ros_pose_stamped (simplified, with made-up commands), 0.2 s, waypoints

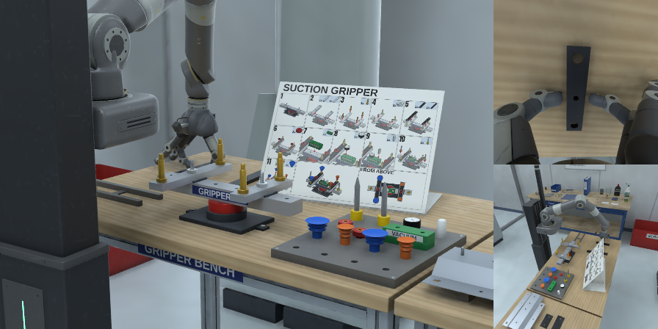R 640 183 3, 0 4 -100, 9 100 4, 42, tips 0 -34 156, 30 124 158, 0 32 160, -30 125 157. Base. Camera -1139 -1152 555, 81 53 -24, 55 -84 -1
pose: {position: {x: 0.6400, y: 0.1829, z: 0.0029}, orientation: {x: 0.043, y: 0.999, z: 0.018, w: 0.000}}
gripper: {position: 0.0422}
thumb: {thumb_x: 0.0000, thumb_y: -0.0335, thumb_z: 0.1563}
index: {index_x: 0.0303, index_y: 0.1235, index_z: 0.1581}
middle: {middle_x: 0.0000, middle_y: 0.0320, middle_z: 0.1598}
ring: {ring_x: -0.0303, ring_y: 0.1245, ring_z: 0.1572}
base: {forward: 0.0000, left: 0.0000, turn_left: 0.000}

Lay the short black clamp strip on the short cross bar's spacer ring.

pose: {position: {x: 0.6402, y: 0.1835, z: -0.0020}, orientation: {x: 0.049, y: 0.999, z: 0.022, w: -0.001}}
gripper: {position: 0.0305}
thumb: {thumb_x: 0.0000, thumb_y: -0.0285, thumb_z: 0.1583}
index: {index_x: 0.0303, index_y: 0.1247, index_z: 0.1571}
middle: {middle_x: 0.0000, middle_y: 0.0239, middle_z: 0.1598}
ring: {ring_x: -0.0303, ring_y: 0.1246, ring_z: 0.1574}
base: {forward: 0.0002, left: 0.0000, turn_left: -0.001}
